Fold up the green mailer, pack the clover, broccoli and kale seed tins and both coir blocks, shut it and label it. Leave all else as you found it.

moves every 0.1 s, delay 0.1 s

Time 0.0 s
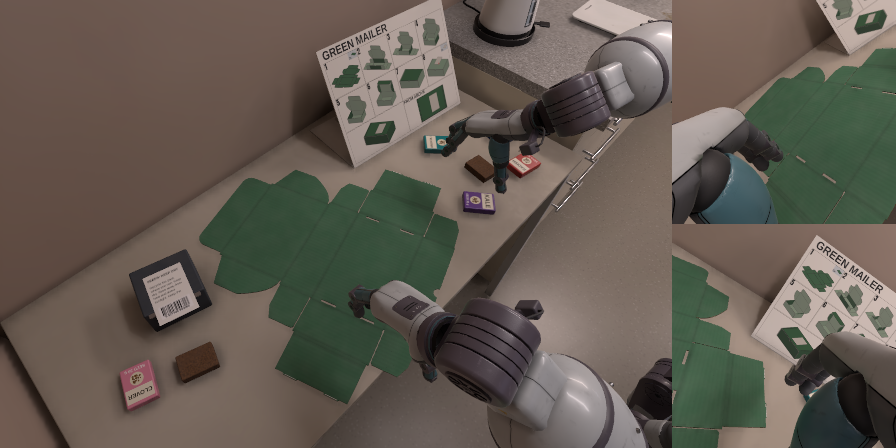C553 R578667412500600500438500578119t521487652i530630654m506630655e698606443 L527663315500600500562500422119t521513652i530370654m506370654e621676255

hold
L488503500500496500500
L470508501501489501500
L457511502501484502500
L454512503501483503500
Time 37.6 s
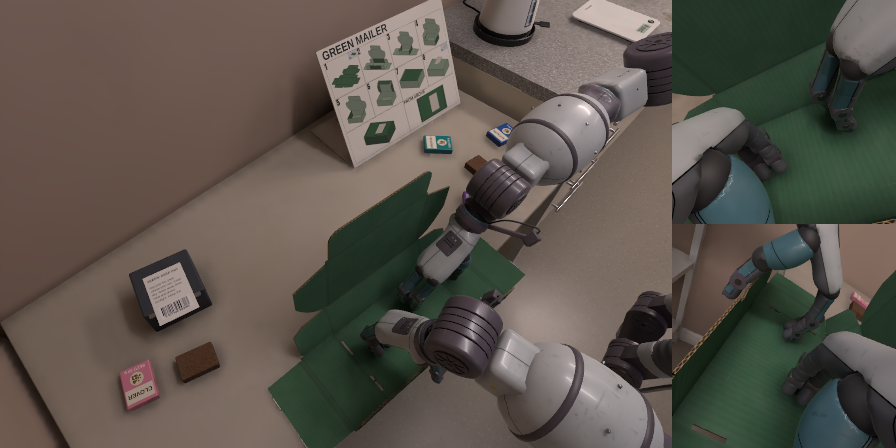C553 R555701358502600502416503446089t521503653i530614655m506612655e664628439 L537698319519597486576476440094t521501653i530388655m506385654e638658252

R503481504499507498500t500511500i500490500m500491500 Li501481497m500490501
R508489507497512498500t500510500i500489500m500490500 Lt501499501i501479496
R512497509495516498500t500509500i500489500m500490500
R513499509494517498500t500509500i500489500m500494500 Li500478495m500490501
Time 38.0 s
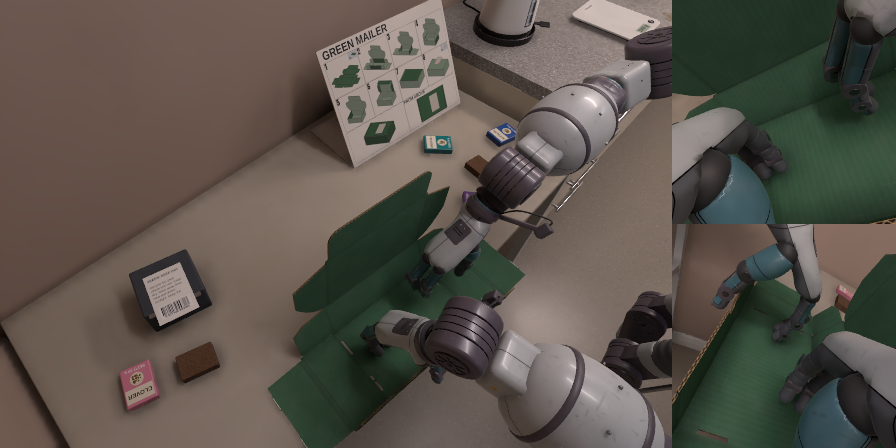C553 R559694360504600498410503457064t522516653i530601655m506599655e666627444 L537697319519597486576477440094t521501653i530388656m506384655e639658252

R515501508494518498500t500508500i500495500m500494500 Lt500499500i500477494m500490500
R514501508495518499500t500502500i500495500e521516512 Li500476494
R514501508495518499500t500502500 Lt500498500i500491498m500499500
R514501508495517499500t500503499i500496499m500498499 Lt500494501i500498500m500502500
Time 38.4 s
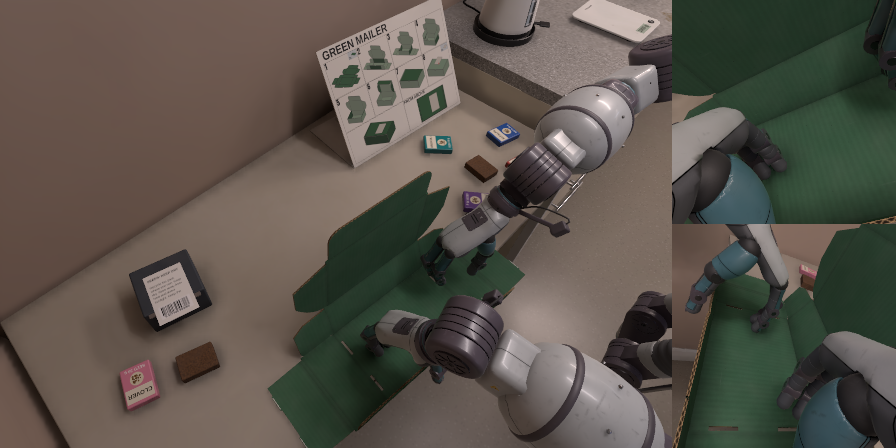C553 R566693363503599489402501482049t522523654i530593655m506592655e675634449 L537697319519597485576476440095t521500653i530387655m506384654e639658252

R515502509495517498500t500510499i500493499m500496499 Lt500495501
R515501509495518498500t500501500i500501500m500500499 Lt500495500i500498500m500503500
R516500507494518499500m500501500
R516500507495518499500e521517502 Lt500499500
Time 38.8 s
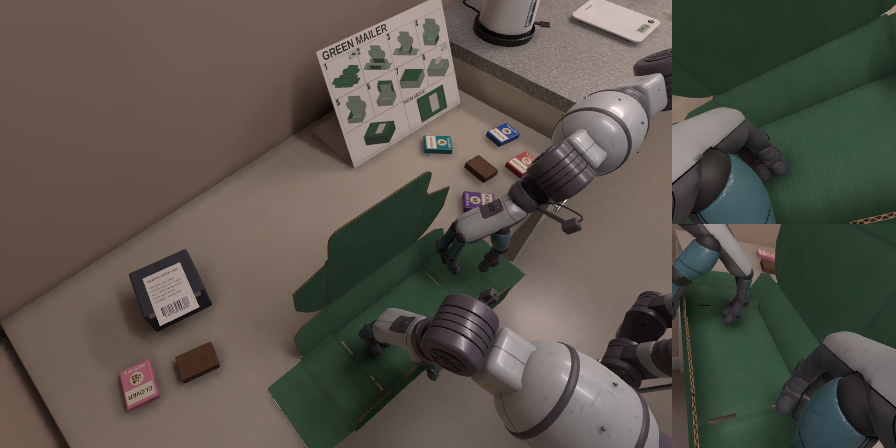C553 R573692367500598480400502508041t522528653i530589654m506590654e684642452 L536698320519597486576476440086t522496654i529392655m506388654e638658253

R514501508495517499500i500501500 Lt500501500i501494500m500500501
R511501510495517500500 Lt500498500i501496500m500503501
R509503510495517501500 Lt500498500
R507503511495518501500
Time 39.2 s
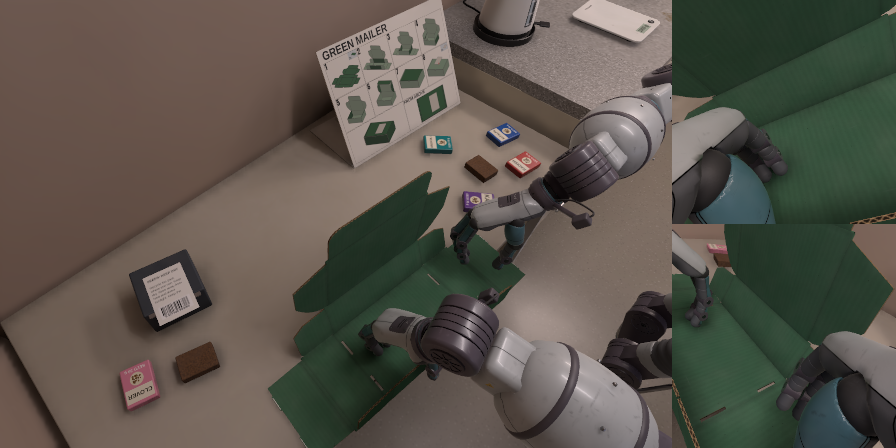C553 R580691370494596472406503533045t521525653i530591654m506591654e694650452 L536698320519597486576476440085t522496654i529392655m506389654e638658253

R504504512496518502500e517516493 Lm500502501
R501504513496518503500e516514493 Lt499500500
R499505514496517503500
R500505514496517503500
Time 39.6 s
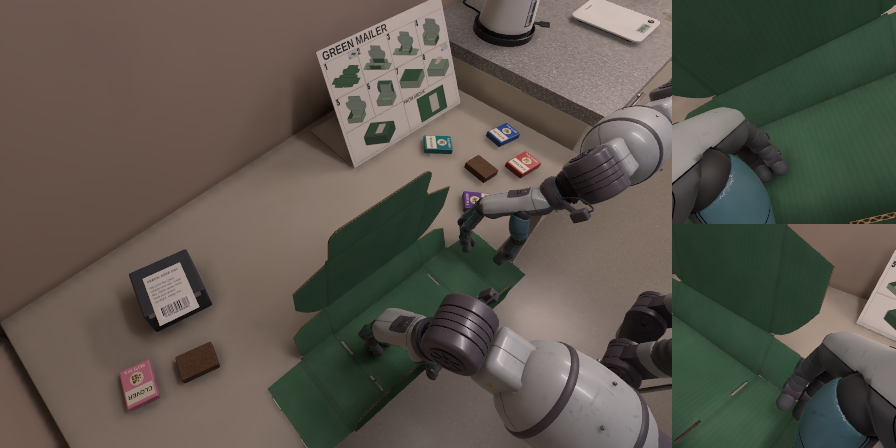C553 R582692376482593468418503556046t521525653i530591654m506591654e702657449 L535698320519597486576476440085t522496654i529393654m506389654e638658253

R500506514496518504500
R498505515496517504500
R492505518497514503500e507507494
R484504524498510502500
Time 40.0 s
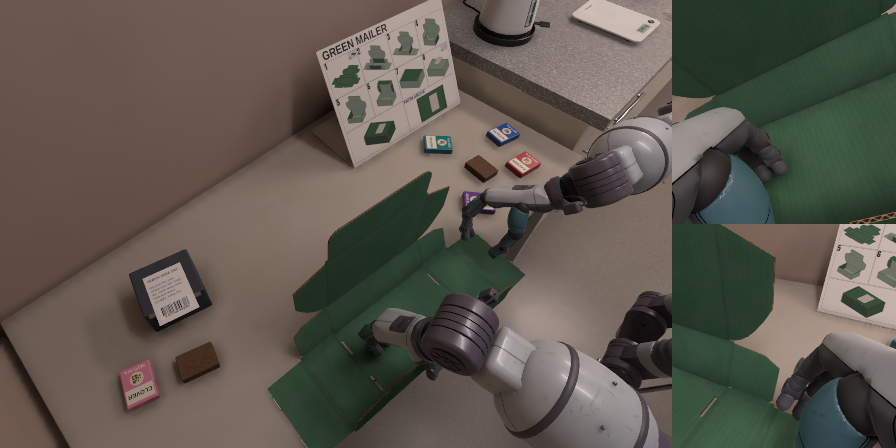C553 R582693383469590468434503575046t521525653i530591654m506591654e710664445 L536698320519597486577476440085t521496654i529392654m506389654e638658253

R475503533
R471502534500502500500e490490510
R480501522
R491502507
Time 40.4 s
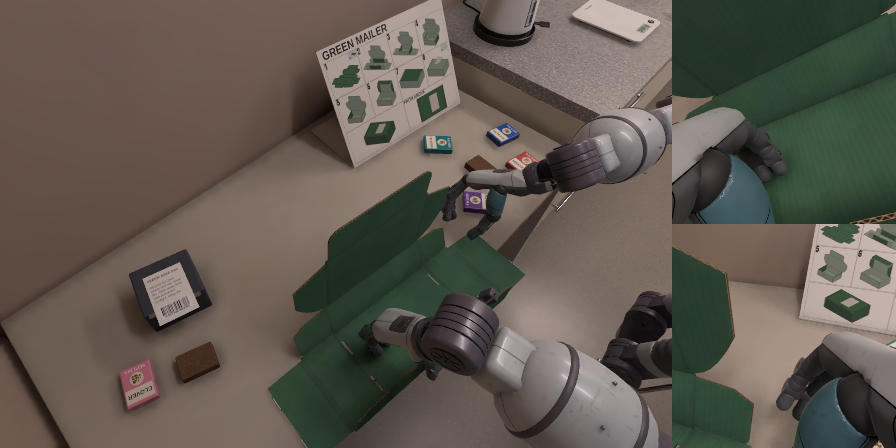C553 R573693396466589469439504579046t521525653i530591654m506591654e708662447 L535698320519597485577476440085t521496654i530393654m506389654e638658253

R498502499
hold
hold
hold
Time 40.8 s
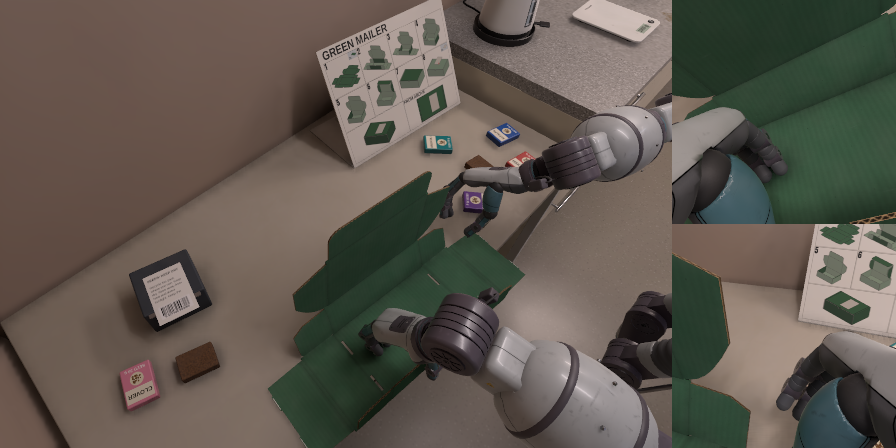C553 R573693396466589470439503579046t521525653i530591654m506591654e707661447 L535698320519597485577476440085t521496654i530393654m506389654e638658253

R497503499
R496504499
R496504499
hold
hold
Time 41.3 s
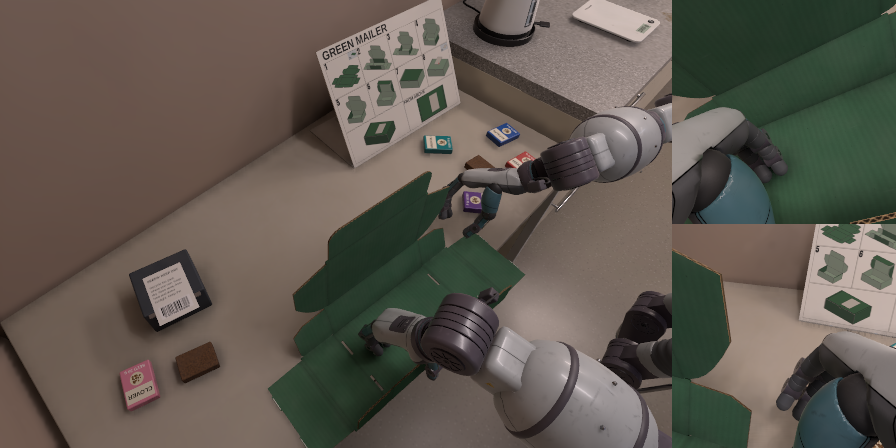C553 R572694396466589470439503579046t521525653i530591654m506591654e707661447 L535698320519597485576476440085t521496654i530393654m506389654e638658253

R496502498
R487502490
R477502481
R471501476e473495480
R474502474e474495480
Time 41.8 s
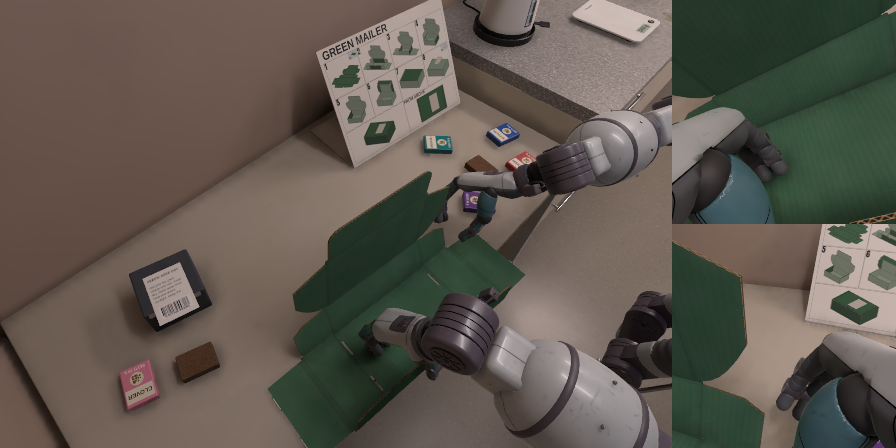C553 R568694392466589469439504579046t521525653i530591654m506591654e703661443 L536698320519597485577476440085t521496654i529393654m506389654e638658253

R492502472e488501483
R513502469e503509486
R521501467e508511487
R519502464e505510485
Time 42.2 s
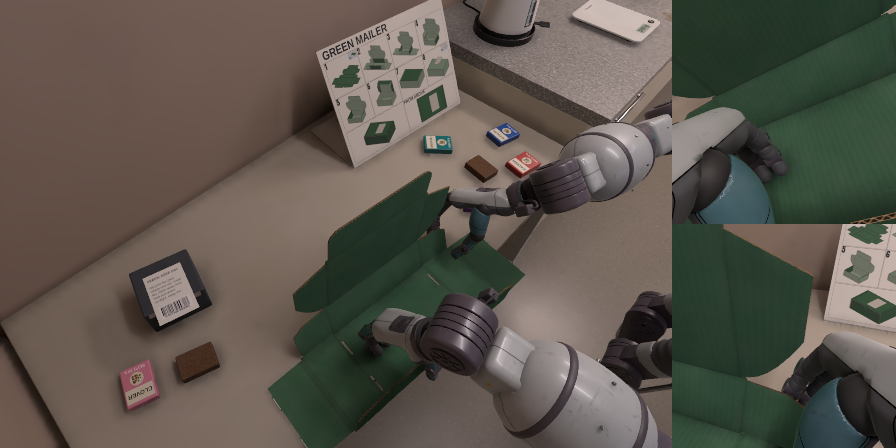C553 R565694381466589470439504579046t521525653i530592655m506591654e697661436 L535698320519597486576476440085t521496654i530393654m506390654e638658253

R510502461i500498500e496504485
R501502460e482492491
R490501463i500497500e468480497
R481502466i501497500e460473498
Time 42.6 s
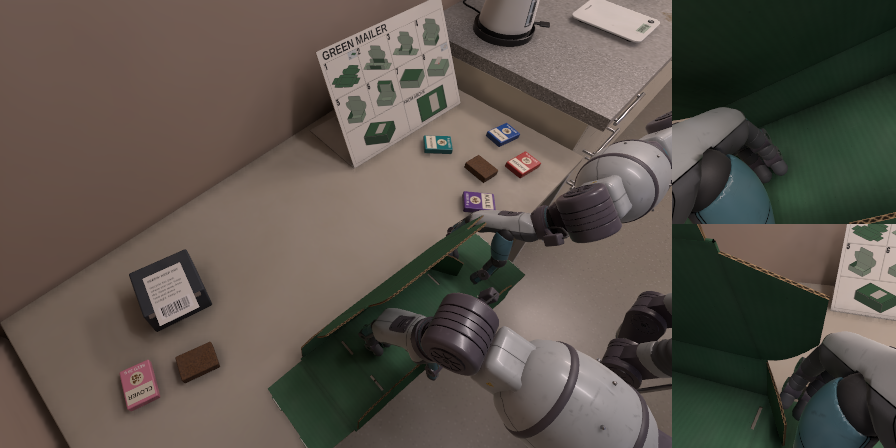C553 R570694366465589470439503579047t521525653i529593655m506591654e695662431 L535698320519597485577476440085t521496654i529393654m506389654e638658253

R473502470i501497500e457471493
R469502480e466478487 L504522496
R470502489e477487484
R473502494e483491485
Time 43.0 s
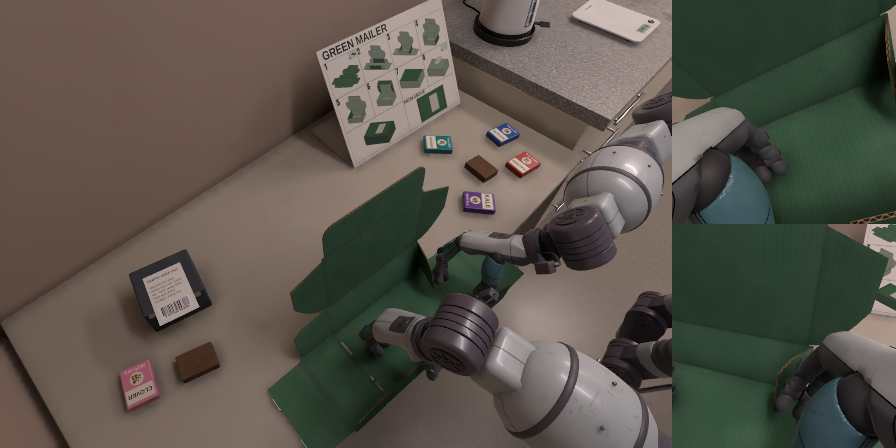C553 R561694354465589470439503579045t521525653i530590655m506591654e680653428 L535698320519597486577476440085t521496654i529392654m506391654e638658253

R482501497
R495502500i500501500
R518503502
R537503505i500502500
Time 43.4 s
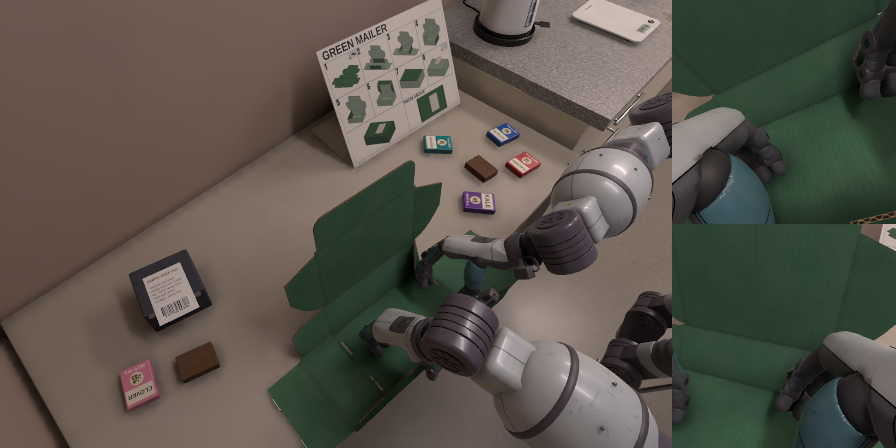C553 R555694352466589469439504579045t521525653i530589655m506591654e676650424 L535698320519597486577476440085t521496654i529392654m506391654e638658253

R545503511e529514527
R545502517e530511532
R542502522e537514528
R542504524
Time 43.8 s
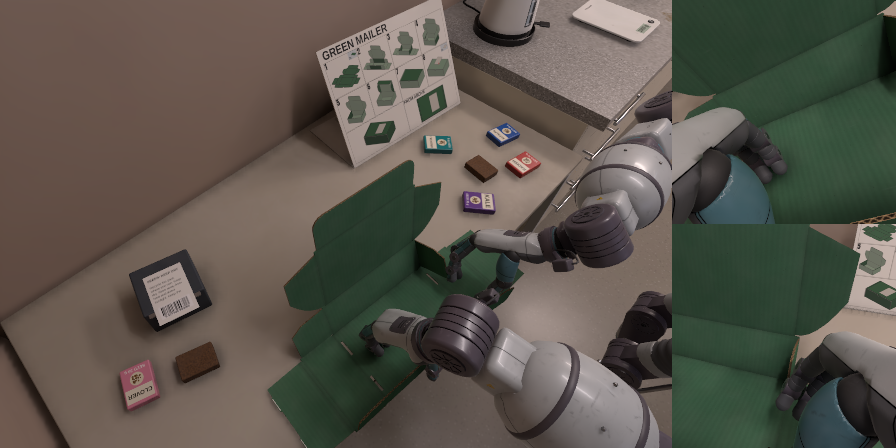C553 R573693357465589470439503579045t522526653i530591655m506591654e687656434 L536698320519597486577476440085t521497653i529392654m506390654e638658253

R542503526t500498500
R539502525e535506529
R524503516t500499500
hold
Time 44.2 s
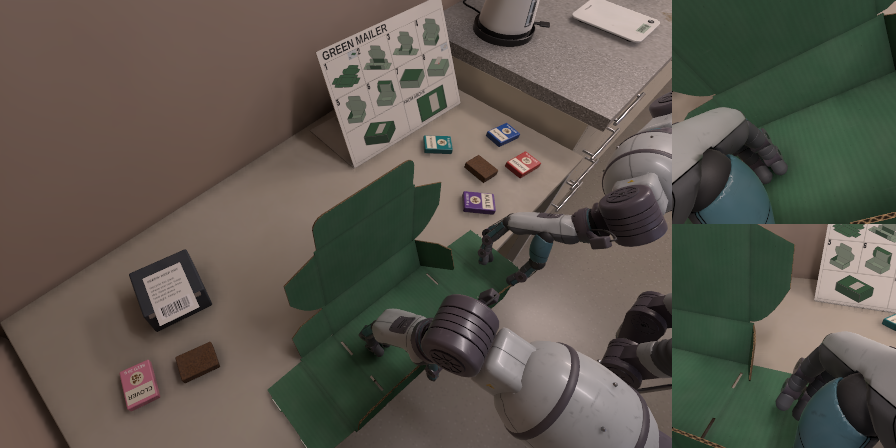C553 R591694367465589470439503579046t522525653i530591655m506591654e704660445 L536698320519597486577476440085t521497653i529392654m506391654e638658253

R498502500
hold
R499502498501500499500
R506501491503502498500
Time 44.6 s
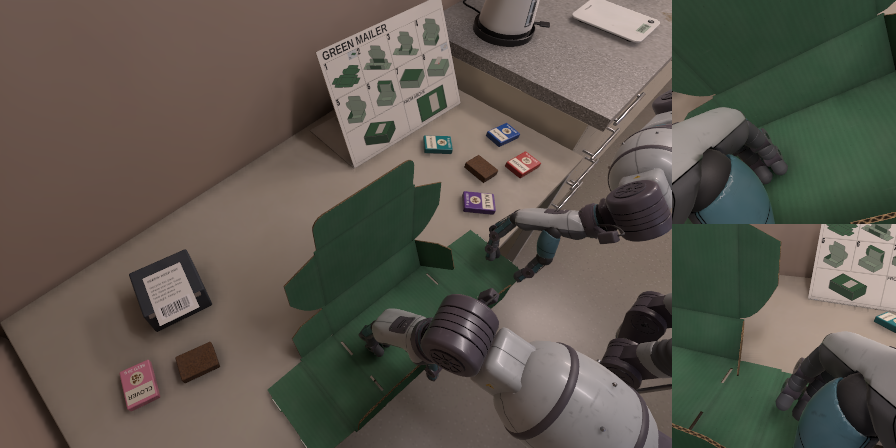C553 R593694368465589470439503579046t521524653i530591655m506591654e706661447 L535698320519597486577476440085t521497653i529392654m506391654e638658253

R514500482506505497500e493506482
R519501477508506497500e490507476
R518501477508506497500e490507475
R511502485
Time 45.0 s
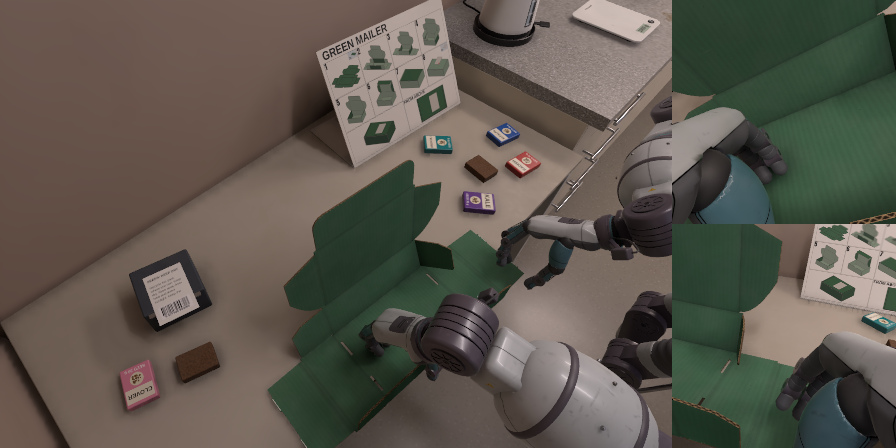C553 R599693363466591478443499582046t521524653i530591655m506591654e703662441 L535698320519597486577476440085t521497653i529392654m506391654e638658253

R499501492
R483502490500502499500
R470502481500503499500e476498473
R463501474501504499500e470495467
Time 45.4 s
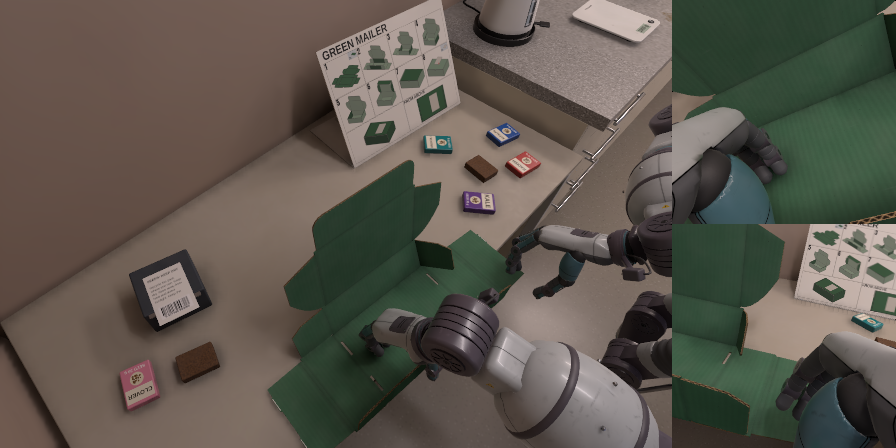C553 R600694358467593482447497585046t521524653i530591655m506591654e700664434 L536698320519597486577476440085t521497653i529392654m506391654e638658253

R463501478501504500500e472494468
R468501498500505500500e483494483
R472502520500506500500e492495499
R471501529500505500500e493493506
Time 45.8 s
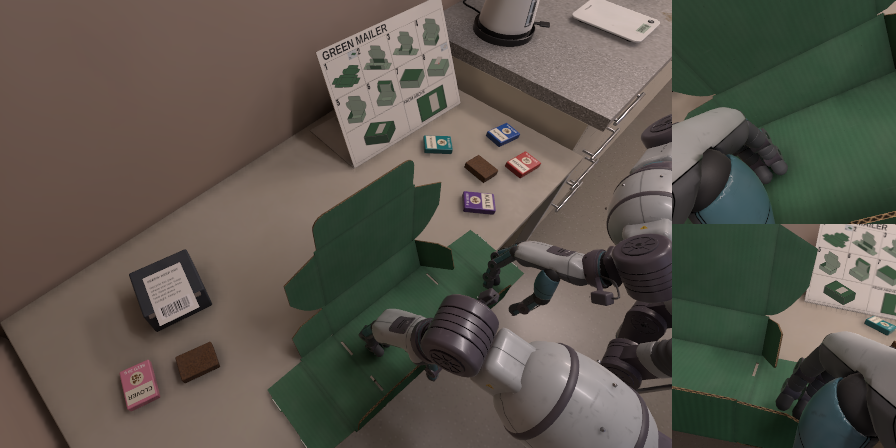C553 R586694351467593485452497588046t521524653i530591655m506591654e689662423 L535698320519597486576476440085t521497653i530392654m506391654e638658253

R467501524500504500500e489492503
R463501511500501500500e484490496 Lt500501500i501493501m500495501
R460502498500499500500t500503500e480488489 Lt500504500i501492501m500492501
R462502488500496501500t501504500e479487485 Lm500492500
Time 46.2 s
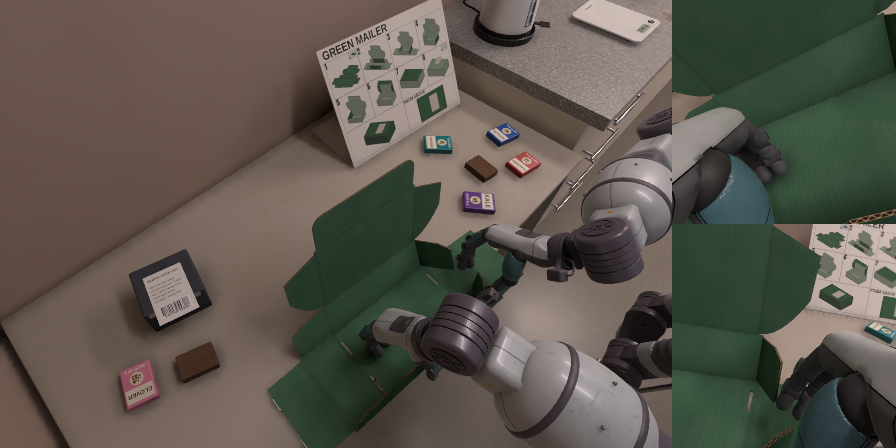C553 R574693361466593487456497590049t521522653i530591655m506591654e685658423 L536698320519597486577476440085t521496654i529392654m506391654e638658253

R464504482500495500500e480488482 Lm500494500
R471507477500494499500i500507501e483491480 Lt501495500i501500500m500504500
R477507476499495499500t503501500i500509501e487494481
R487504483t502500500e493497489
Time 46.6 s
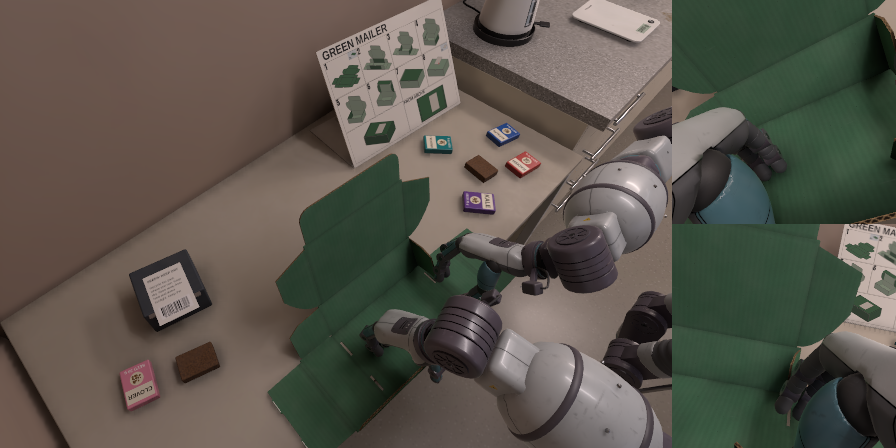C553 R561693353467593485450496587042t520527653i530588654m506591654e676653415 L536698319519597486577477440092t521500653i529388655m506387654e638658253

Rt502499499
Rt501498500i500499500
R498502499i500498500
Rt500497500
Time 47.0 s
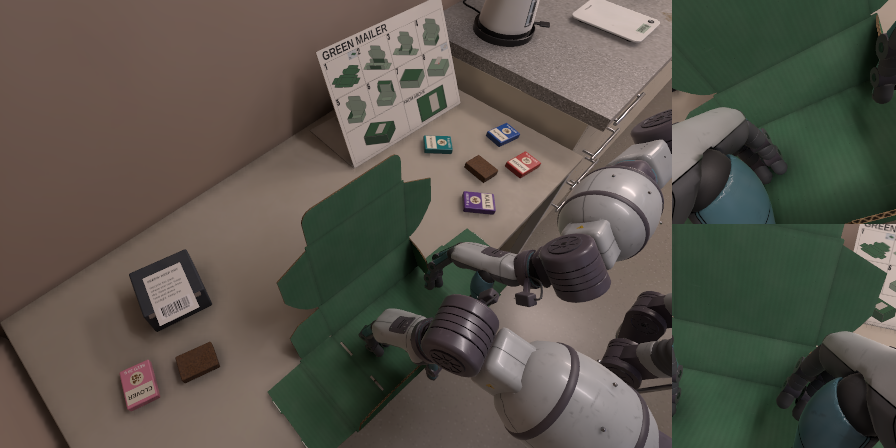C553 R558693350467593484449497586045t523527653i530594655m506591654e674652413 L535698320519597486577477440085t522496653i529391654m506391654e638658253

R500503501t500495500i500501500m500502500
R513501513501497498500t499491500i500504500m500506500
R527500526501494496500t499486500i500508500m500511500e520507537
R535499534501494496500t498482500i500510500m500512500e525507547
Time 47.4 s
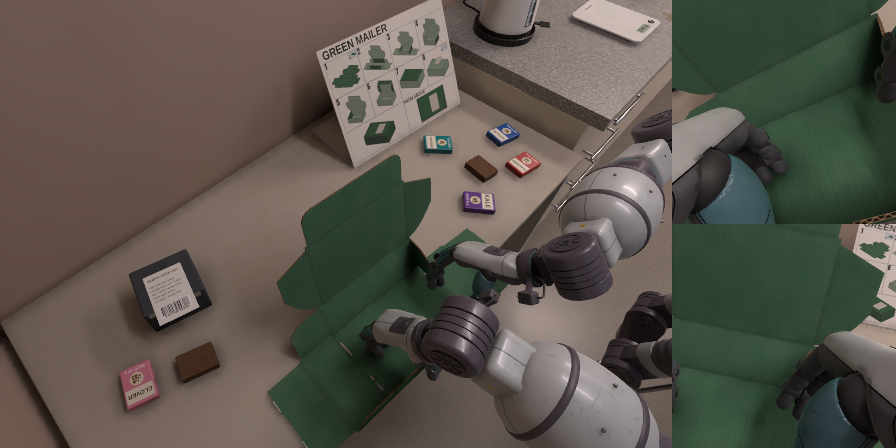C553 R560693351468593484447497585049t523524653i530594655m506593654e675653415 L535698319519597486577477440086t522497653i530390654m506391654e638658253

R536499534501494496500t498480499i500514500m500514500e526505546
R535501530502493495500t499487499i500513499m500512500e526503542
R534502524503492496500t500493500i500511500m500510500e525501537
R534506509506491499500t500495501i500510500m500509500e521501527
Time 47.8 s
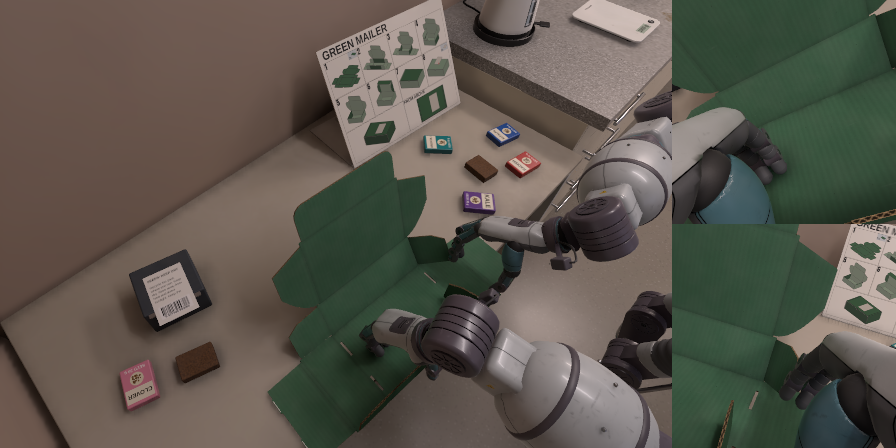C553 R577692365474595483439498580085t521503652i530608655m506609654e686655434 L535698320519597486577477440085t522496653i529391654m506391654e638658253

R533511495509490502500t500493501i500510500m500509500e516502517
R531515484512489505500t500491500i500510500m500510500e511503509
R530517480513489506500t500491499i500510499m500510500e508503505
R531517478513489506500t500490498i500509498m500511499e506503503
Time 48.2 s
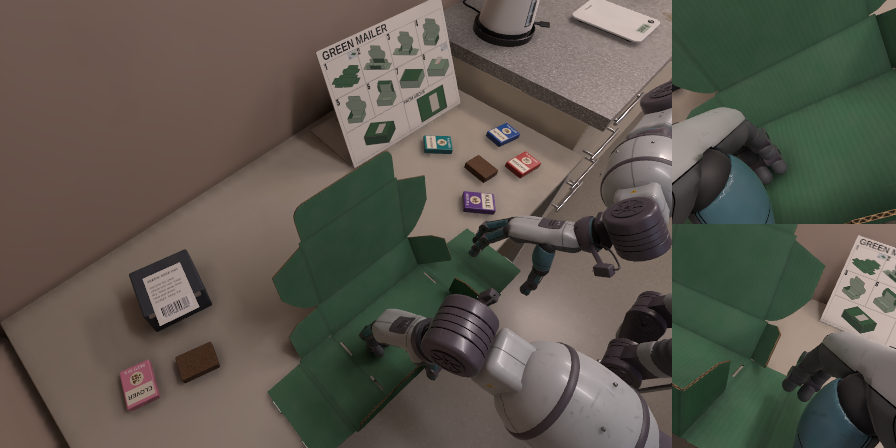C553 R591695365473596491429486569107t521494653i530622655m506621654e694656443 L535698320519597486577476440084t522496653i529391654m506391655e638658253

R531517478513489506500t500490496i500509496m500511497e504502501
R531518478513488506500t500488495i500510495m500511496e503503500
R530519479513488506500t500488494i500511494m500511494e503503499
R530523481512488505500t500489493i500512493m500511493e509507497
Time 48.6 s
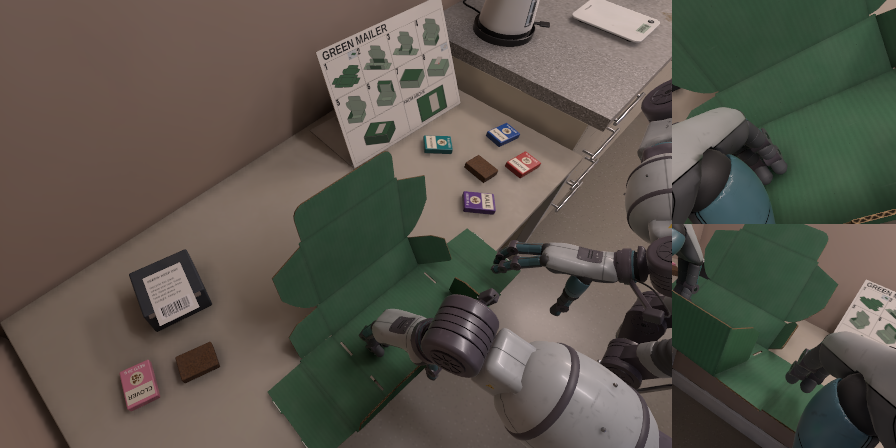C553 R605701356463593505422466552119t521482650i530633651m506635652e696657443 L535698320519597486577477440084t522496653i529391654m506391655e638658253

R528527482511488505500t502489493i499512492m500511492e520514495
R526535485510488504500t499489493i499511491m500511491e532521495
R522540488508488503500t500489490i500511490m500511490e535522495
R509539494505492504500t499489490i500511490m500511490e535521492
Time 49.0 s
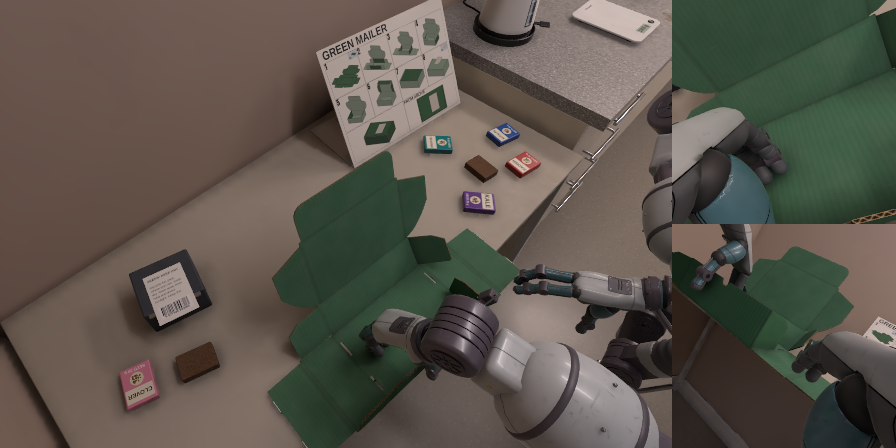C553 R617711349455588513417453531119t522467641i530648642m506649642e703662441 L535698320519597486577477440084t522496653i529391654m506392655e638658253

R496536498503496504500t500493492i500509492m500508492e525516489
R488534500501499504500t500496495e511510489
R486531501500499504500e502505490
R491520501t500499499e500503494
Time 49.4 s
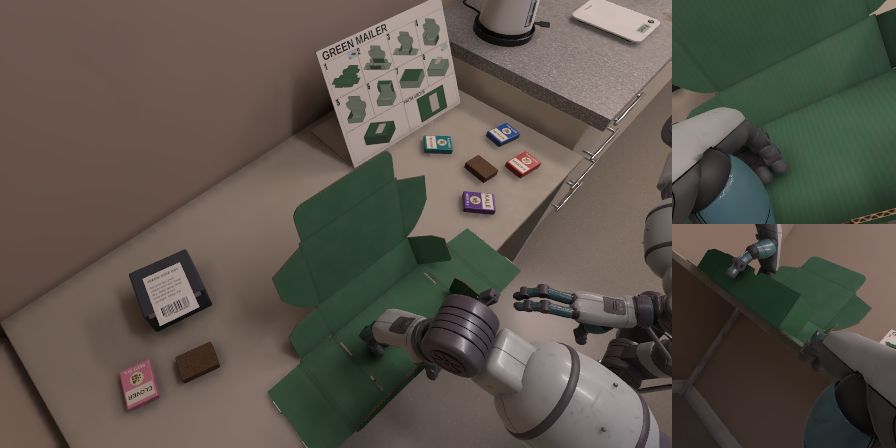C553 R618726348448584515418446521119t521456631i530660631m505660632e713669437 L536698320519597486577477440084t522495653i529390654m506392655e638658253

R495508501500500501500
hold
hold
R498501500
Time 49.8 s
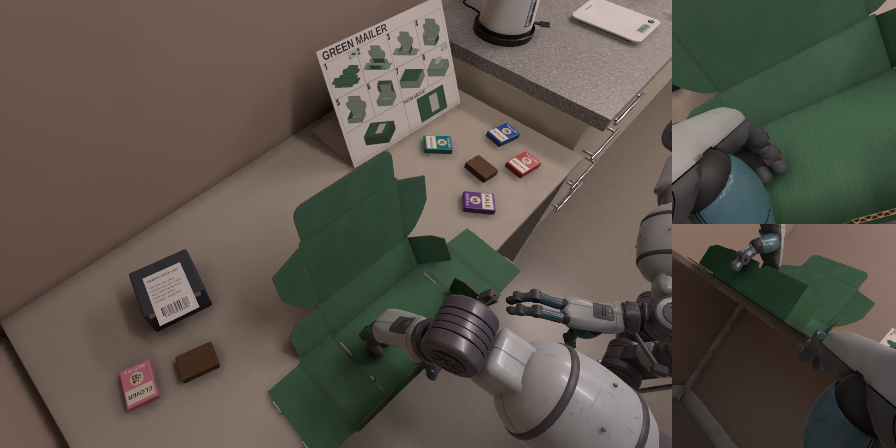C553 R616731348446583515420444521119t521456630i530660631m505660631e713670435 L535698320519597486577477440084t522495653i529391654m506392655e638658253

hold
R498501500
hold
R498501500
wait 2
R488501509
R478501518e492492510
R473501526e490489515
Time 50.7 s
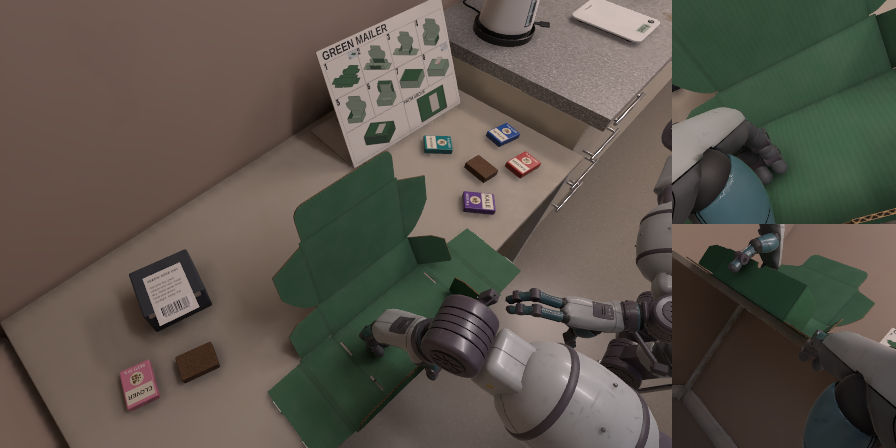C553 R615731349446583515420444521119t521456630i530660631m505660631e713669436 L536698319519597486577477440084t522495653i529390654m506392655e638658253

R474501526e492489515
R483502517
R493499506m500501500
R499489500500499499500
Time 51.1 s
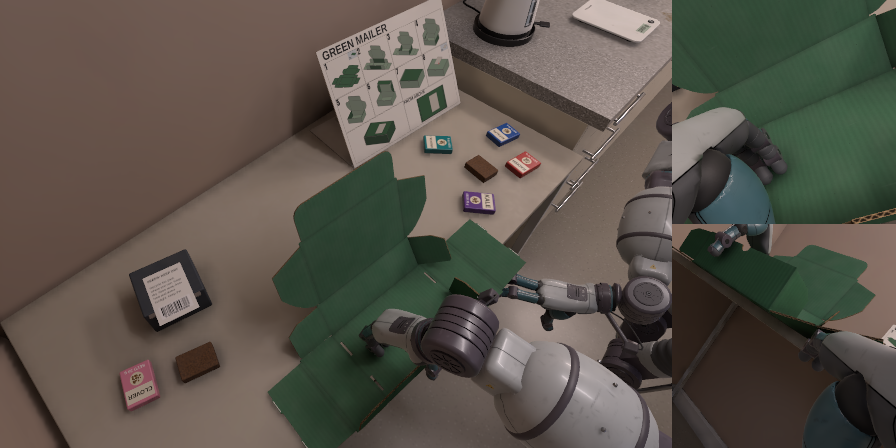C553 R606731359446583515420444521119t521456630i530660630m506660631e710665441 L535698320519597486577477440084t522495653i529391654m506392655e638658253

R498477500e497493512
R497470500500498498500e494490515
R496469500499497495500e492488516
R495467499498496492500e490485517
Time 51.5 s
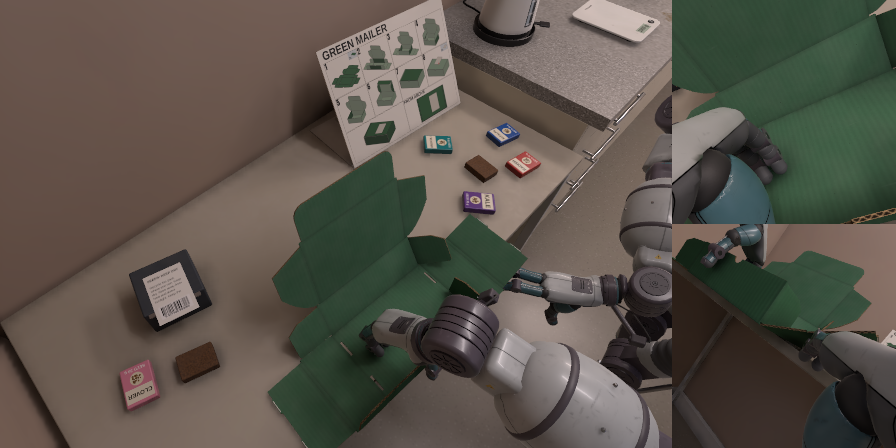C553 R606722359447584514419445520119t521456630i530660630m506660632e709663445 L535698320519597486577477440084t522495653i529391654m506391654e638658253

R494468498498496491500e487484515
R495479498499497493500
hold
hold
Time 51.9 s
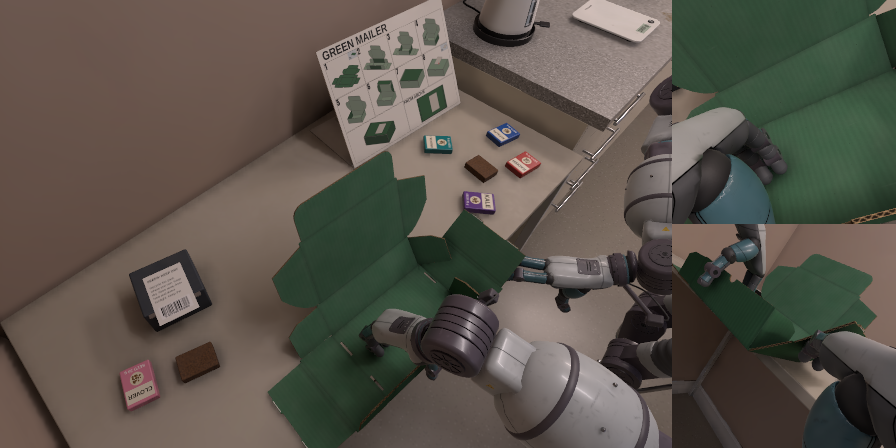C553 R605710359455589509413454517119t521456630i529659631m506661631e705657451 L535698320519597486577477440084t522495653i529391654m506392654e638658253

Ri501501499
hold
hold
R496494497500501498500t500504503i501496504m500496504
R495487496500502496500t500507507i501493507m500493507
